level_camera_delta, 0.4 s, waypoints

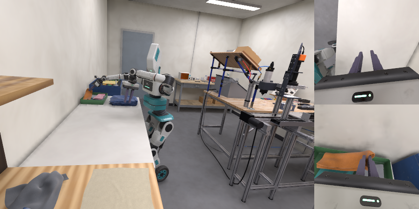R -858 504 2079, -75 67 2, -11 -15 98, 10. L -222 392 1318, -17 98 -6, -84 -18 -51, 30. Base. Camera 1455, 3 29 96, 100 -9 0

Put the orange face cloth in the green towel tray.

R493526557504502500497 L500500500 B500500500
